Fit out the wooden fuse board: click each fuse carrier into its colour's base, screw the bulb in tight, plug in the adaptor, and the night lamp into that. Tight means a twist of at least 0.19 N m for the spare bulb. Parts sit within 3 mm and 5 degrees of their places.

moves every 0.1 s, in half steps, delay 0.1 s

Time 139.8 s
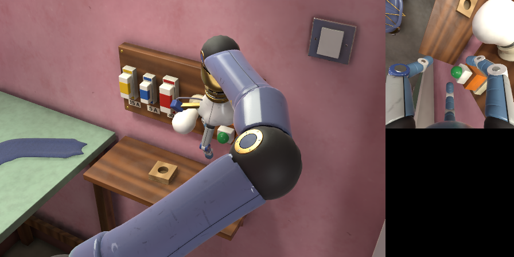C536 R514665462504598522551480583073t500455647i538522647m462522647e522600368

R462480434498500500500t500487500i512507500m488507500
R465478438
R471478447
R478484462
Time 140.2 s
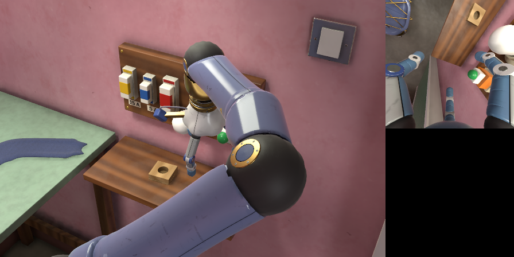C536 R505661447504598522551479583110t500437647i554531647m446532647e520594356

R487490476
R494494489
hold
hold
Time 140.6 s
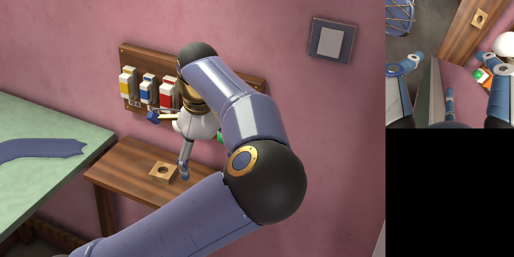C536 R503659443504598521551480583111t500437647i555532647m445532647e518592351

hold
hold
R500500500
hold
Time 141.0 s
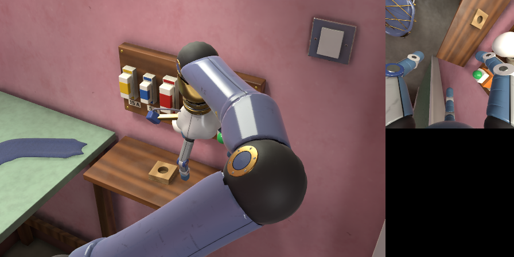C536 R503659443503598521551480583111t500437647i555532647m445532647e518592351

hold
hold
hold
hold
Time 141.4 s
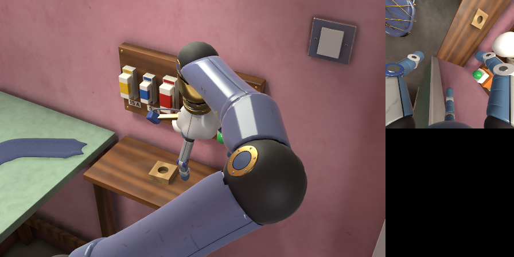C536 R503659443503598521551480583111t500437647i555532647m445532647e518592351

done
